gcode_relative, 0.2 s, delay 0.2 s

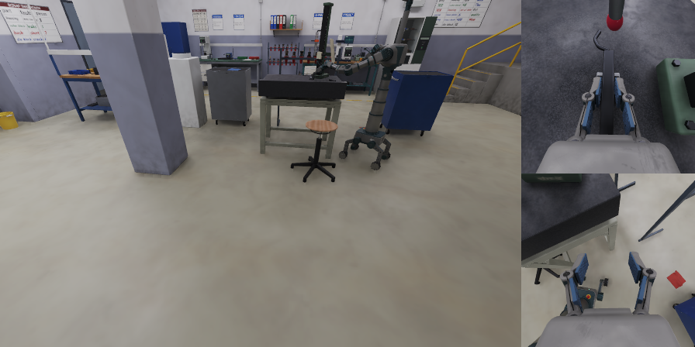R 422 -242 1171, 65 14 -75, 18 -98 -2, 68. L 781 306 1042, 79 8 -61, 11 -99 0, 21. Base. Camera -800 2945 1459, 58 -61 -54, -73 -69 0

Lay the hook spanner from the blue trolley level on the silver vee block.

T2 G91 G1 X-0.7 Y-0.4 Z-2.9 A0.0 B0.0 C0.0 S0.0
